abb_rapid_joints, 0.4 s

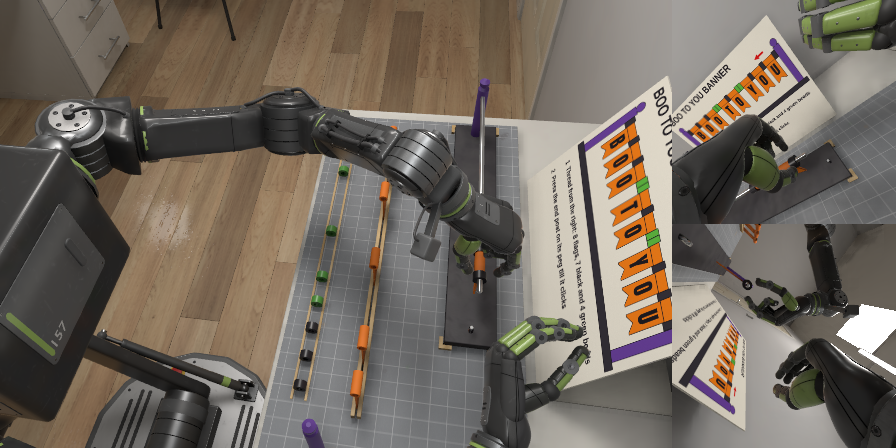R joints 71 9 -45 35 -31 54 5, 734 7 238, 83 55 12, -56 79 27, 6, tips 15 36 124, 21 58 125, 4 58 125, -13 58 122, -28 60 109. L joints 78 24 -55 76 45 -87 39, 648 152 150, 0 0 -100, -100 -1 0, 15, tips 15 -26 125, 15 -68 126, 6 -44 71, -10 -41 64, -21 -39 57. Torso joints 379. Base. Camera 561 -283 844, -16 57 -81, 98 17 -7
T_ROB_R: MoveAbsJ [71.0,8.8,-44.6,35.2,-31.5,54.0,5.1], vmax, fine, tool0;
T_ROB_R: g_MoveTo 6.2;
T_ROB_R: Set_thumb [15.2,36.4,124.5];
T_ROB_R: Set_index [21.0,57.5,125.2];
T_ROB_R: Set_middle [4.0,57.7,124.8];
T_ROB_R: Set_ring [-12.5,58.3,122.0];
T_ROB_R: Set_little [-27.5,60.3,109.3];
T_ROB_L: MoveAbsJ [78.1,24.4,-55.0,75.6,45.5,-87.0,38.7], vmax, fine, tool0;
T_ROB_L: g_MoveTo 15.2;
T_ROB_L: Set_thumb [15.4,-25.6,124.5];
T_ROB_L: Set_index [15.3,-68.0,125.7];
T_ROB_L: Set_middle [6.1,-43.7,71.5];
T_ROB_L: Set_ring [-10.0,-40.7,63.6];
T_ROB_L: Set_little [-21.5,-38.9,57.5];
Set_torso [379.3];
Set_base [0.0,0.0,0.0];

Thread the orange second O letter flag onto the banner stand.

T_ROB_R: g_MoveTo 6.5;
T_ROB_R: Set_index [21.0,57.0,125.7];
T_ROB_R: Set_middle [4.1,57.8,124.8];
T_ROB_R: Set_ring [-12.5,58.2,122.0];
T_ROB_L: MoveAbsJ [78.1,29.2,-52.6,82.5,47.9,-91.1,38.9], vmax, fine, tool0;
T_ROB_L: g_MoveTo 15.3;
T_ROB_L: Set_thumb [15.2,-25.3,124.5];
T_ROB_L: Set_index [15.3,-67.5,125.7];
T_ROB_L: Set_middle [6.3,-43.7,74.1];
T_ROB_L: Set_ring [-10.0,-40.8,64.9];
T_ROB_L: Set_little [-21.5,-38.9,59.5];
